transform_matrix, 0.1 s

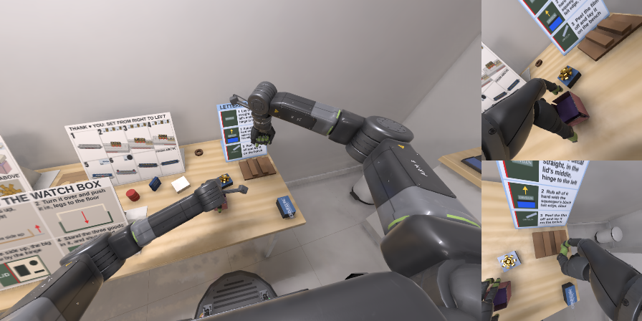R 519 -164 216, -33 27 -91, 70 -58 -42, 0, tips 33 78 95, 29 110 121, 5 41 64, -10 38 59, -22 37 55. L 428 7 57, 0 0 -100, -100 0 0, 95, tips 15 8 124, 24 -101 126, 6 -102 125, -10 -40 66, -21 -39 59. Base. Camera 71 -17 655, 67 -13 -73, -20 -98 0
right matrix: 0.641 0.695 -0.326 0.519 0.768 -0.581 0.270 -0.164 -0.001 -0.424 -0.906 0.216; gripper: 0.000; thumb: 0.033 0.078 0.095; index: 0.029 0.110 0.121; middle: 0.005 0.041 0.064; ring: -0.010 0.038 0.059; little: -0.022 0.037 0.055
left matrix: 0.001 -1.000 0.005 0.428 -1.000 -0.001 -0.001 0.007 0.001 -0.005 -1.000 0.057; gripper: 0.095; thumb: 0.015 0.008 0.124; index: 0.024 -0.101 0.126; middle: 0.006 -0.102 0.125; ring: -0.010 -0.040 0.066; little: -0.021 -0.039 0.059
base: 0.000 0.000 0.000

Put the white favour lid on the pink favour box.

right matrix: 0.641 0.695 -0.325 0.519 0.768 -0.581 0.270 -0.164 -0.001 -0.423 -0.906 0.216; thumb: 0.033 0.079 0.095; ring: -0.010 0.038 0.058; little: -0.022 0.037 0.054
left matrix: -0.001 -1.000 0.004 0.428 -1.000 0.001 0.000 0.007 0.000 -0.004 -1.000 0.057; gripper: 0.087; thumb: 0.015 0.001 0.124; index: 0.024 -0.097 0.125; middle: 0.006 -0.095 0.125
